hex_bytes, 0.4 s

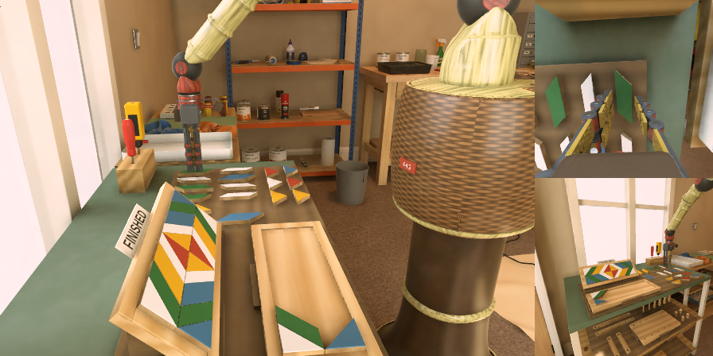R -221 393 1135, 0 100 -1, -9 1 100, 36. Base. Camera 445, 0 37 93, 100 1 0

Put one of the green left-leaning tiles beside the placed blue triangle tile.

80E80A8838007FE7F1B9B800800800
